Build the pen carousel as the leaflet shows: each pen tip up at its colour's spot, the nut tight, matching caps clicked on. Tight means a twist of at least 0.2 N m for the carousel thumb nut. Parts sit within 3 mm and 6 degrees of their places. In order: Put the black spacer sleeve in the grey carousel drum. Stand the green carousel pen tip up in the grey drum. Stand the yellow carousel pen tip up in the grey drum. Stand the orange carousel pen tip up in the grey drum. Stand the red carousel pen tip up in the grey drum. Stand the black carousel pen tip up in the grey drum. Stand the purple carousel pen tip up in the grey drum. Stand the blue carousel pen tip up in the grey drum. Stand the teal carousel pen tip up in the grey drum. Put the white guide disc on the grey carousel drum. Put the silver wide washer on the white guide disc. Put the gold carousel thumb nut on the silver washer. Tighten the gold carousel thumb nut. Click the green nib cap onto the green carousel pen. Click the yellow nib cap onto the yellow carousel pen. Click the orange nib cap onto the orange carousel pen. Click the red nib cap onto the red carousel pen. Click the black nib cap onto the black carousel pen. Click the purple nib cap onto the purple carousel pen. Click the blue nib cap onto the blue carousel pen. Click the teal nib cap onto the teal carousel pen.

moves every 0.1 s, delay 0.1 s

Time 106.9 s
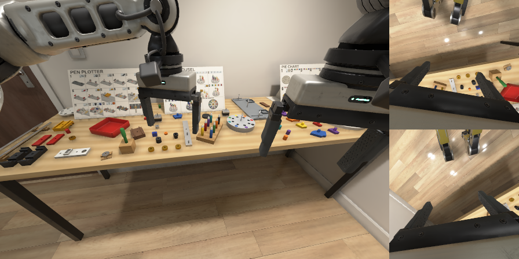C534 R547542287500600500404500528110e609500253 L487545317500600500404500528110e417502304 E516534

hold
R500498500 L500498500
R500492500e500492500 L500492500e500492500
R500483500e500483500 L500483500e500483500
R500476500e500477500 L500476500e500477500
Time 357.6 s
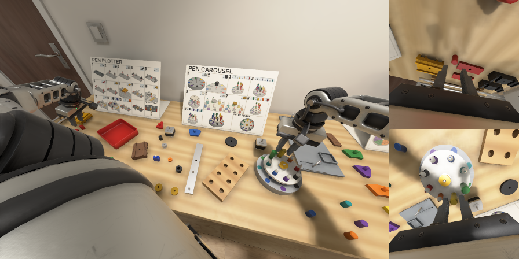C545 R583598319500600500410500543025e596529250 L353610371460591505488500401031e396540302 E540545

R517483466
R523491455
R525497452500500500507e530488456
R525500450e527492453
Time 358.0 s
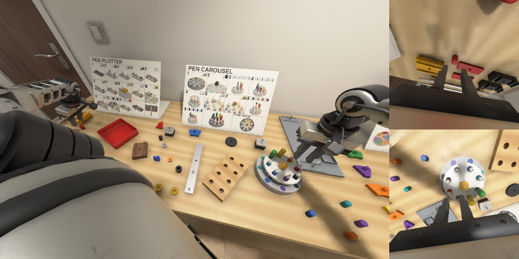C545 R590592305501600500410500543029e606523238 L353610371460591505488500401031e396540302 E540545

R525500449e523494452
R526501450
R526500451
R525500450
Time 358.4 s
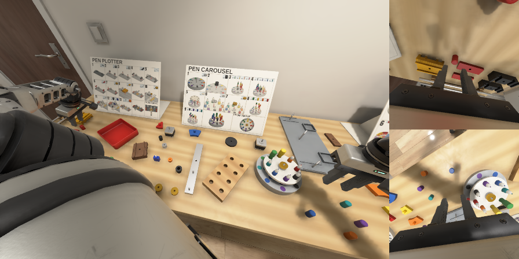C545 R601592284501600501410500543032e616520217 L353610371460591505488500401031e396540302 E540545

R525502451
R522511456
R518521464
R510534479
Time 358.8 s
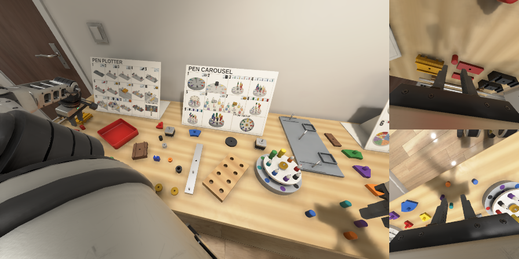C545 R612597262500600501410500543032e620523193 L353610371460591505488500401031e396540302 E540545

R504541493
R501535500e501511508
R500522500e500505508
R500510500500500500500
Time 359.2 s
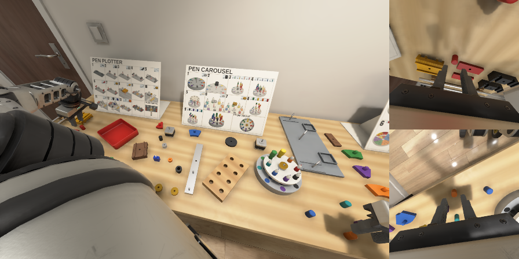C545 R613610260500600500410500543032e620528193 L353611371460591505488500401031e396540302 E540545

hold
hold
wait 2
R500511500
R500522500
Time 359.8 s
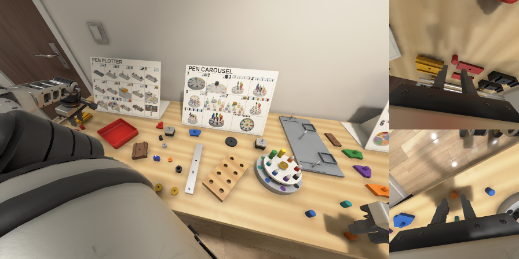C545 R613611261500600500410500543032e620529195 L353610371460591505488500401031e396540302 E540545

R500523500
R500517500
R500509500
hold
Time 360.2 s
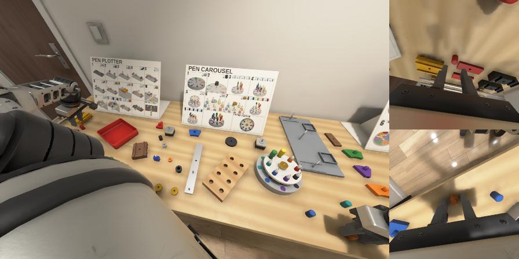C545 R613619260500600500410500543032e620532197 L353610371460591505488500401031e396540302 E540545

hold
R500500500500500500469
hold
hold
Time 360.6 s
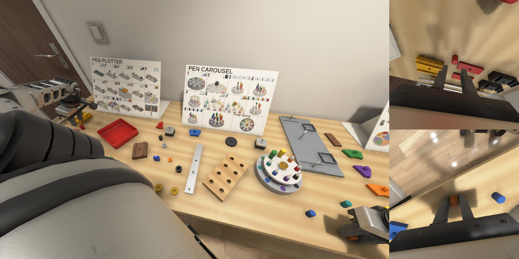C545 R613620261500600500410500543017e620532197 L353610371460591505488500401031e396540302 E540545

hold
R500498500
R500488500
R500476500
R500463500
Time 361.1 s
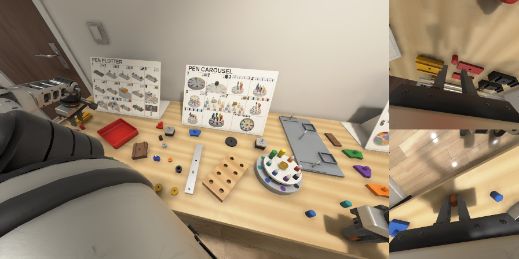C545 R613617261500600500410500543016e620531196 L353610371460591505488500401031e396540302 E540545

R499454501
R498449504e499480493
R496453509e498478503
R490469525e498484524
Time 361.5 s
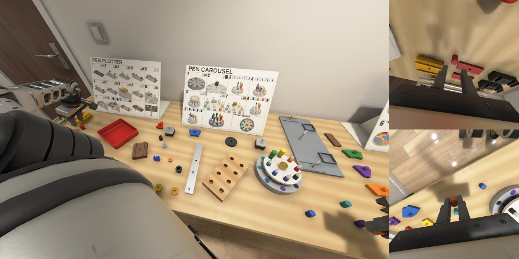C545 R612598262500600500410500543016e620525192 L353610371460591505488500401031e396540302 E540545

R483486541
R479496549
R479499550
R479499550
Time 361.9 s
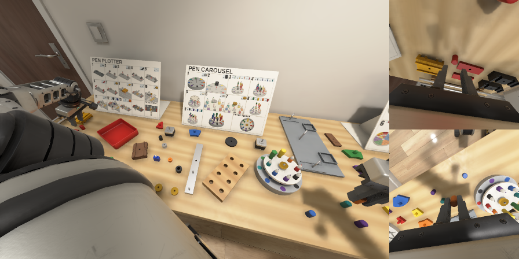C545 R605592278500600499410501543016e619520207 L353610371460591505488500401031e396540302 E540545

R479499550
R479499550
R480499549
R481501546
